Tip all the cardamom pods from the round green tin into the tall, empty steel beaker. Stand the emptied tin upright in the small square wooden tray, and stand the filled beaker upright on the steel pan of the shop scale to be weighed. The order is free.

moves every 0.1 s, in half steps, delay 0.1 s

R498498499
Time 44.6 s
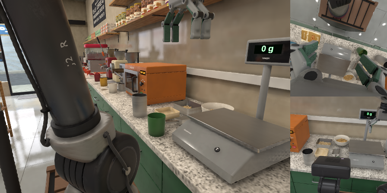C514 R524490373500600500457500590112

R496502509
R498510521
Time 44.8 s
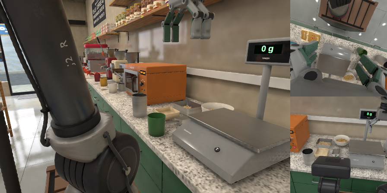C514 R524490373500600500457500590112

R499526542499504502500
R501540562496508507500
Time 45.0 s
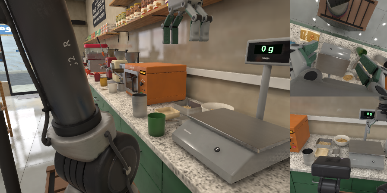C514 R525492377500600500457500590112

R502550574494512514500
R503556580495516518500
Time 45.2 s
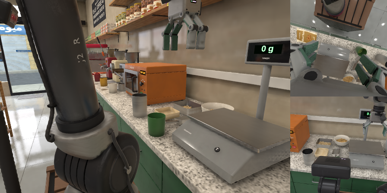C514 R525497384496600498461501592112

R504562582495520520500
R506564581496520522500
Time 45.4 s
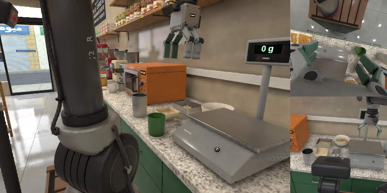C514 R526504393488599495467500594112

R505566579496520522500
R505566578496520522500
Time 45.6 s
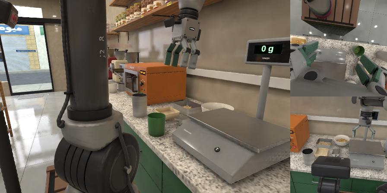C514 R526511402480598494474500597112

R505568578498520523500
R504570576498520523500
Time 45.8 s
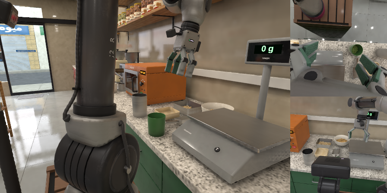C514 R527519410471596494481501598112

R504572574498522523500
R501574572500522523500
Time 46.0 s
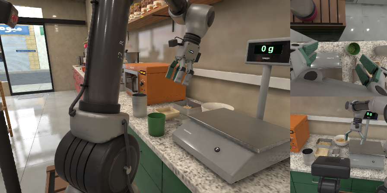C514 R527527419463593495488501599112

R498576569502520522500
R495578566502520522500
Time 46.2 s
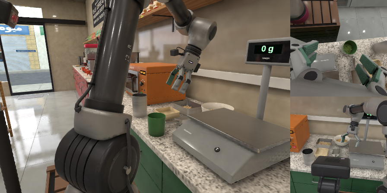C514 R528535427454589497496501600112

R491576557503518518500
R486570545504514513500
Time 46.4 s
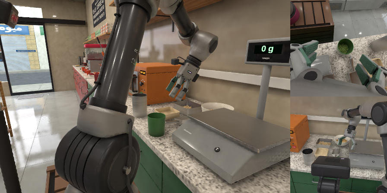C514 R527544434447585500503501600112

R481556530505508509500
R481540516503504503500
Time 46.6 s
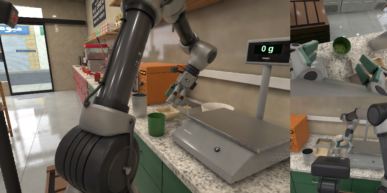C514 R525552438444582503507501600112

R487520504
hold
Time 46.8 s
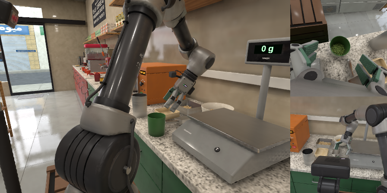C514 R523556440443582504508500600112

hold
hold
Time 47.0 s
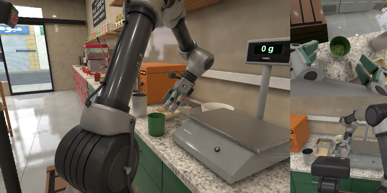C514 R523556440443582504508500600112

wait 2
R498494499
hold
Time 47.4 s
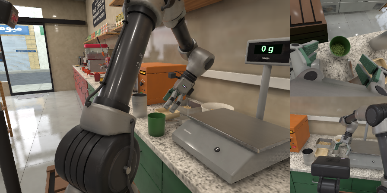C514 R523556440443582505508500600112

hold
R498500499
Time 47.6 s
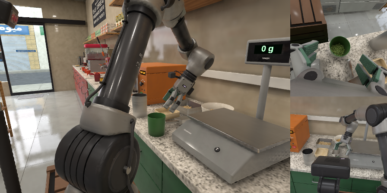C514 R523556440443582505508500600112

R491510498
R482522501
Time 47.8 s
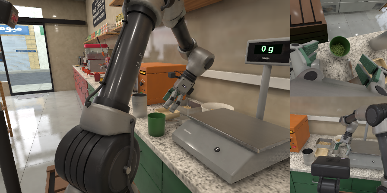C514 R523556440443582505508500600112

R469542502
R459556503
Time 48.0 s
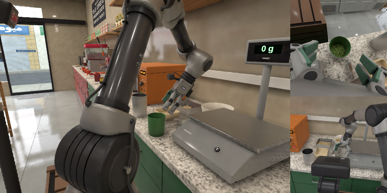C514 R521558440443582505508500600112

R455560502
R457556502500502500500
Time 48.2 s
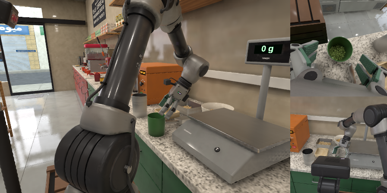C514 R516567441443582505508500600112

R467544501
R475530501
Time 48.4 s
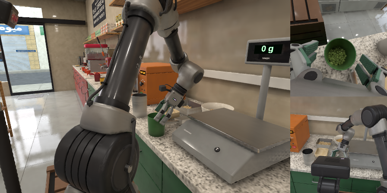C514 R512571441443582505509500600112

R484518500
R489510499
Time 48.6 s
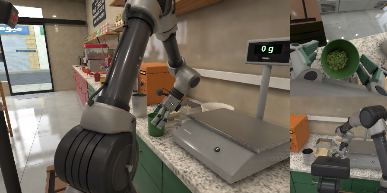C514 R510575441443582505509500600112

hold
hold
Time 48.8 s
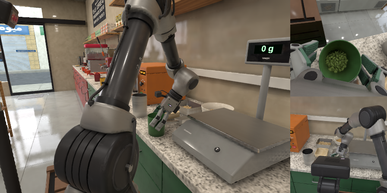C514 R509577441443582505509500600112

R499496498500500500460
R499496498500500500460
R498498499500500500460
hold
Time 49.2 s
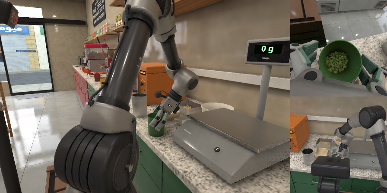C514 R509577441443582505509500600112

R499498498500500500460
R499496498500500500460
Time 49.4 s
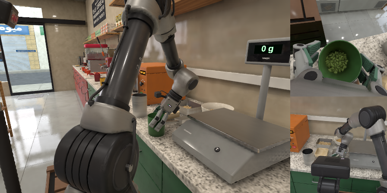C514 R508577441443582505509500600094

R498498499500500500490
R498498499500500500490
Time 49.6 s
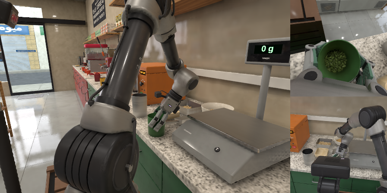C514 R509577441443582505509500600081

R498498499500500500490
hold
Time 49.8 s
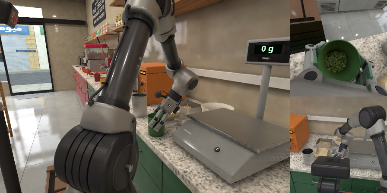C514 R509577441443582505509500600081

hold
hold
